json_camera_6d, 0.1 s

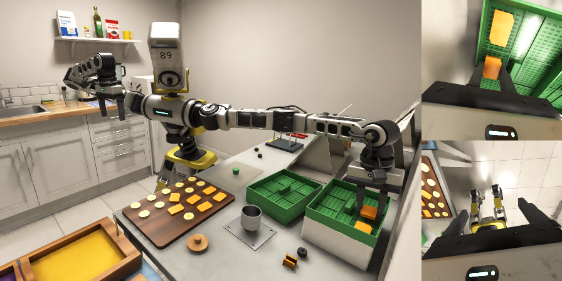R -400 -102 918, 0 94 35, -83 -19 52, 110. L 423 183 598, 8 96 27, -71 -14 69, 33. Base. Camera 486, 0 -94 -35
{"right": {"position": [-0.400, -0.102, 0.918], "rotation": [-0.550, 0.288, -0.784, -0.835, -0.194, 0.515], "gripper": 0.110}, "left": {"position": [0.423, 0.183, 0.598], "rotation": [-0.696, 0.248, -0.674, -0.714, -0.140, 0.686], "gripper": 0.033}, "base": [0.000, 0.000, 0.000]}

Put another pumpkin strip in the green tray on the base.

{"right": {"position": [-0.400, -0.102, 0.918], "rotation": [-0.551, 0.288, -0.784, -0.835, -0.194, 0.515], "gripper": 0.110}, "left": {"position": [0.423, 0.188, 0.600], "rotation": [-0.697, 0.246, -0.674, -0.714, -0.140, 0.686], "gripper": 0.030}, "base": [0.000, 0.000, 0.000]}
